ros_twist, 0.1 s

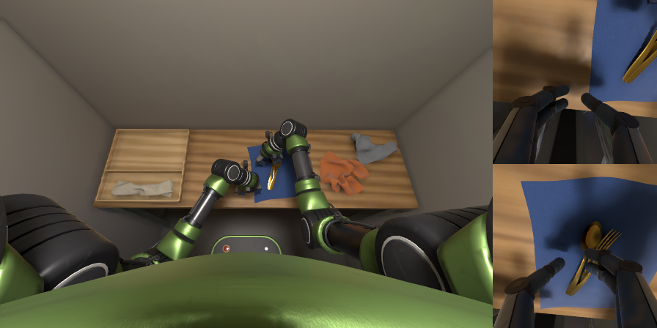R 491 -101 50, 0 0 -100, 24 -97 1, 29, tips 0 -24 145, 12 22 146, -12 23 146. L 354 -5 56, 0 0 -100, 3 -100 0, 18, tips 0 18 146, 12 -17 147, -12 -17 146. Base. Head 0 66. Camera 92 0 918, 41 0 -91, 0 -100 0

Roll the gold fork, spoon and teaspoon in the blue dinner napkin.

right_twist: {linear: {x: 0.079, y: 0.099, z: -0.006}, angular: {x: 0.08, y: 0.00, z: -0.18}}
right_gripper: {position: 0.021}
right_thumb: {thumb_x: 0.000, thumb_y: -0.043, thumb_z: 0.015}
right_index: {index_x: 0.000, index_y: 0.024, index_z: 0.014}
right_middle: {middle_x: 0.000, middle_y: 0.023, middle_z: 0.014}
left_twist: {linear: {x: -0.004, y: -0.067, z: -0.007}, angular: {x: 0.00, y: 0.00, z: 0.13}}
left_gripper: {position: 0.018}
left_thumb: {thumb_x: 0.000, thumb_y: 0.000, thumb_z: 0.000}
left_index: {index_x: 0.000, index_y: 0.000, index_z: 0.000}
left_middle: {middle_x: 0.000, middle_y: 0.000, middle_z: 0.000}
cmd_vel: {linear: {x: 0.000, y: 0.000}, angular: {z: 0.00}}
head: {pan: 0.00, tilt: 0.00}
